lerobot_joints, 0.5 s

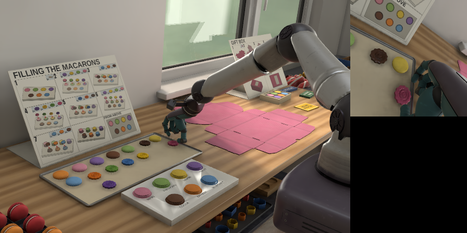R joints 43 76 36 62 -64 19 27, 708 -267 18, 0 0 -100, 97 -26 -1, 29, tips 16 16 107, 16 78 107, 6 43 74, -10 40 66, -22 40 59. Torso joints 731. Camera -111 797 599, 57 -74 -34, -77 -63 7
{"j1.pos": 43.1, "j2.pos": 76.1, "j3.pos": 35.7, "j4.pos": 61.6, "j5.pos": -63.8, "j6.pos": 19.4, "j7.pos": 27.5, "grip.pos": 30, "thumb_x.pos": 15.6, "thumb_y.pos": 16.2, "thumb_z.pos": 107.3, "index_x.pos": 16.0, "index_y.pos": 77.5, "index_z.pos": 107.3, "middle_x.pos": 6.5, "middle_y.pos": 43.4, "middle_z.pos": 73.8, "ring_x.pos": -9.5, "ring_y.pos": 40.0, "ring_z.pos": 66.3, "little_x.pos": -21.6, "little_y.pos": 39.6, "little_z.pos": 59.1, "t1.pos": 730.8}

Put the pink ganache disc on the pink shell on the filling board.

{"j1.pos": 42.7, "j2.pos": 76.2, "j3.pos": 35.2, "j4.pos": 61.6, "j5.pos": -64.0, "j6.pos": 18.7, "j7.pos": 28.0, "grip.pos": 31, "thumb_x.pos": 15.4, "thumb_y.pos": 16.4, "thumb_z.pos": 107.6, "index_x.pos": 16.0, "index_y.pos": 77.6, "index_z.pos": 107.3, "middle_x.pos": 6.5, "middle_y.pos": 43.4, "middle_z.pos": 73.6, "ring_x.pos": -9.5, "ring_y.pos": 40.0, "ring_z.pos": 66.4, "little_x.pos": -21.3, "little_y.pos": 39.7, "little_z.pos": 58.5, "t1.pos": 730.8}
